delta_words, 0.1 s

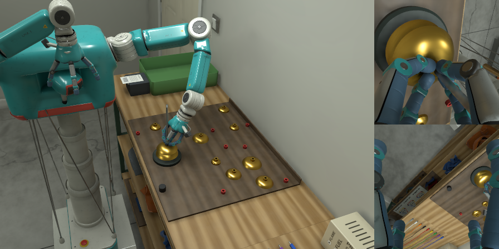R -341 543 953, 0 100 0, 94 0 34, 126, tips 0 -73 123, 72 0 123, 0 72 123, -72 0 123. L -48 906 1094, -45 87 -18, -32 -35 -88, 7, tips 0 8 122, 10 0 122, 0 -12 122, -12 0 122. Base. Camera 998, 2 60 80, 100 -3 0

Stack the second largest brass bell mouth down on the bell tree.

R right 0t500500500 L left 1 down 2 tipaway 0 close 1t500501500i501500500m500499500r499500500
